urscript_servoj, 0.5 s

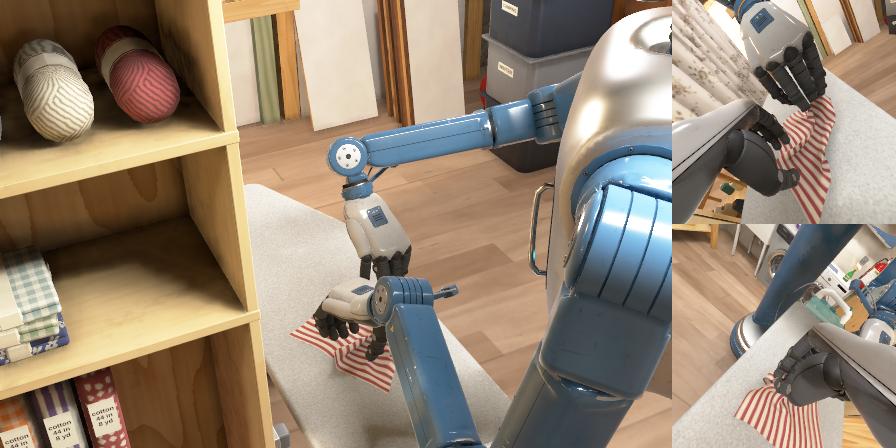R joints 30 51 -45 95 86 -97 -111, 541 -363 966, 7 -5 -100, -79 60 -9, 0, tips 21 59 175, 30 76 178, 6 72 175, -17 97 172, -39 73 155. L joints 11 6 -56 103 -5 -59 25, 540 -204 938, 16 -12 -98, -79 58 -20, 50, tips 21 -31 177, 30 -102 178, 6 -102 178, -18 -103 173, -39 -106 155. Torso joints 641. Camera 84 985 2028, 32 -78 -54, -93 -36 -5
servoj([0.5184, 0.8904, -0.7868, 1.6562, 1.4974, -1.6917, -1.9441]) # right
rq_move(255) # right
set_thumb([0.021, 0.059, 0.175]) # right
set_index([0.030, 0.076, 0.178]) # right
set_middle([0.006, 0.072, 0.175]) # right
set_ring([-0.017, 0.097, 0.172]) # right
set_little([-0.039, 0.073, 0.155]) # right
servoj([0.1945, 0.1101, -0.9692, 1.8014, -0.0925, -1.0241, 0.4277]) # left
rq_move(161) # left
set_thumb([0.021, -0.031, 0.177]) # left
set_index([0.030, -0.102, 0.178]) # left
set_middle([0.006, -0.102, 0.178]) # left
set_ring([-0.018, -0.103, 0.173]) # left
set_little([-0.039, -0.106, 0.155]) # left
set_torso([0.641])

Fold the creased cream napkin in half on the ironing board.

servoj([0.5177, 0.8902, -0.7871, 1.6569, 1.4967, -1.6906, -1.9436]) # right
set_thumb([0.023, 0.069, 0.171]) # right
set_index([0.029, 0.065, 0.174]) # right
set_middle([0.006, 0.072, 0.176]) # right
set_ring([-0.018, 0.097, 0.172]) # right
set_little([-0.039, 0.072, 0.155]) # right
servoj([0.3535, -0.0200, -0.9340, 1.5874, 0.0210, -1.1838, 0.4141]) # left
rq_move(143) # left
set_thumb([0.021, -0.026, 0.177]) # left
set_index([0.030, -0.107, 0.178]) # left
set_middle([0.006, -0.108, 0.178]) # left
set_ring([-0.018, -0.107, 0.173]) # left
set_little([-0.039, -0.111, 0.155]) # left
